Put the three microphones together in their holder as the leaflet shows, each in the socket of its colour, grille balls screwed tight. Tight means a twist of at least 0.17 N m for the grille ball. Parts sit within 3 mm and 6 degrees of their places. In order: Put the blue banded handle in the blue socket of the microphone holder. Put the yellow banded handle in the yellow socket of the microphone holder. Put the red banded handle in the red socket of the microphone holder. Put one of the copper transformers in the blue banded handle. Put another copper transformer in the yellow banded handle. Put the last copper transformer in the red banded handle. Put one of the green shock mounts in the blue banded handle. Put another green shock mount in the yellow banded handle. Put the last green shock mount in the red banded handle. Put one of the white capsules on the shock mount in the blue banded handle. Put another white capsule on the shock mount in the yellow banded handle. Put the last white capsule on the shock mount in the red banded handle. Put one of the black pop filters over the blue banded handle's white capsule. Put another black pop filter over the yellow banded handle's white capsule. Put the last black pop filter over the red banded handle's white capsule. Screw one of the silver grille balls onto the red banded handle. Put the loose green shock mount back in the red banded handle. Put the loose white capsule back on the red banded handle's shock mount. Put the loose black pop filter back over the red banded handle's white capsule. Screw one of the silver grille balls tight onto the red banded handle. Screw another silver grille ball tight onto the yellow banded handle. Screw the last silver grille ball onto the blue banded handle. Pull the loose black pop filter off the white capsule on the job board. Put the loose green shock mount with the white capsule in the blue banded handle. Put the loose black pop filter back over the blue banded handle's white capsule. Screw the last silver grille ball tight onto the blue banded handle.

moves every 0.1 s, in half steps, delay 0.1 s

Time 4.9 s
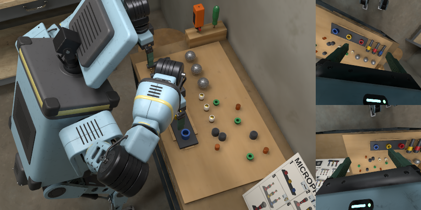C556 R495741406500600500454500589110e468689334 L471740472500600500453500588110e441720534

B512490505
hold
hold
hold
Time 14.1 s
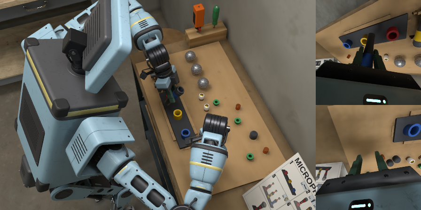C556 R527795392500600500462500593039e499764325 L496791452530592473535516592029e446728534

L521482428493516467500
L519484428493514467500
L519484428495514465500
L519486432495514465500
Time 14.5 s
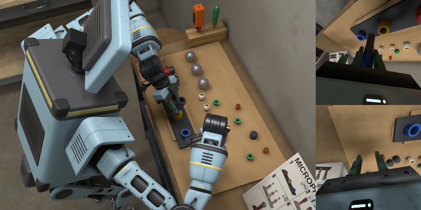C556 R527795392500600500462500593039e499764325 L500787436548580465548509587029e451728526

L516504443495512469500
L510520461494510475500
L506522480498508484500
L502516496
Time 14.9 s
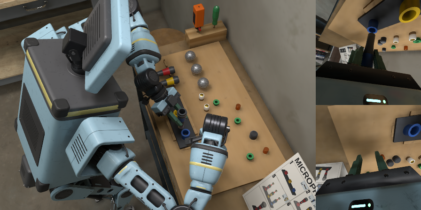C556 R527795392500600500462500593039e499764325 L503789425560567457557501582029e454735522

L500508500500500498500
L500504500
hold
L500500502
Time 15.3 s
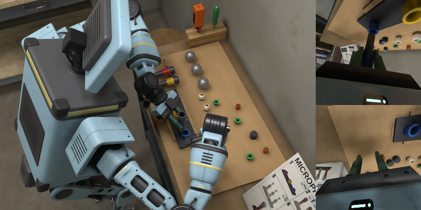C556 R527795392500600500462500593039e499764325 L503791424561566457558500582029e455736522

hold
hold
L508504497
L517508496
L515512495
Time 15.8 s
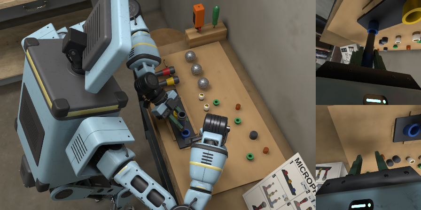C556 R527795392500600500462500593039e499764325 L505791424561566457558500582029e455737521

L510512497
L506512499
L502512500
L500512500
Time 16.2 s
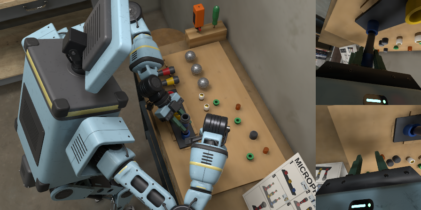C556 R527795392500600500462500593039e499764325 L507794424561566457558500582029e456739520

L500512500
L500516500
L500522500
L500522500
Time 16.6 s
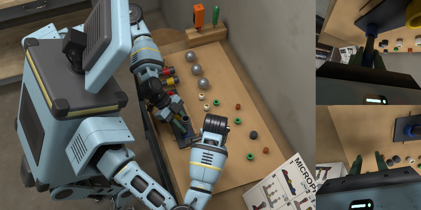C556 R527795392500600500462500593039e499764325 L507798423561566457558500582029e456742520

L498520500
L498518502
L500514502
hold
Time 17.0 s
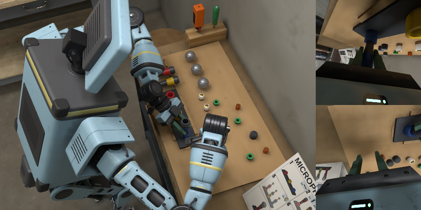C556 R527795392500600500462500593039e499764325 L507802423562566457558500582029e456745520

hold
hold
L500500500500500500521
hold
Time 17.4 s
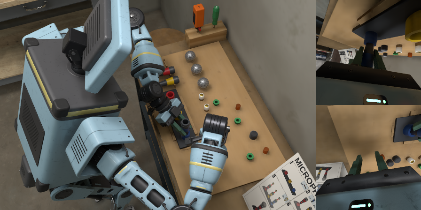C556 R527795392500600500462500593039e499764325 L507802423561566457557500582030e456745520

hold
hold
hold
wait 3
L483488512
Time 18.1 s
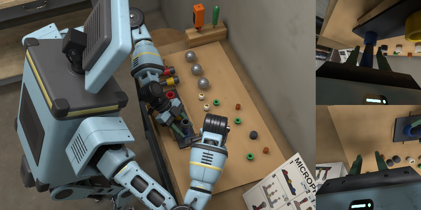C556 R527795392500600500462500593039e499764325 L507802423561566457557500582050e456745520

L465472525
L459454530501498506500e483454528
L461444528503494512500e482432520
L475446526504490522500
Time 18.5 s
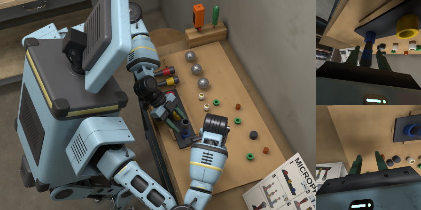C556 R527795392500600500462500593039e499764325 L500795429560568458557501582050e453736526

L489454527505486533494
L492470535505484535500
L491484545505484535500
L491496551505486535500
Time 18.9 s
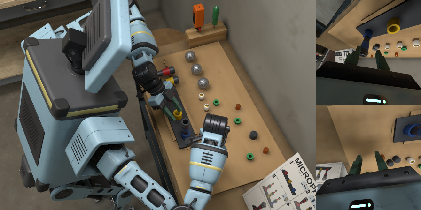C556 R527795392500600500462500593039e499764325 L496787436547581466546510588044e449725528

L489502553507486535500
L489504555507484535500
L489506555507484535500
L488508557506484537500
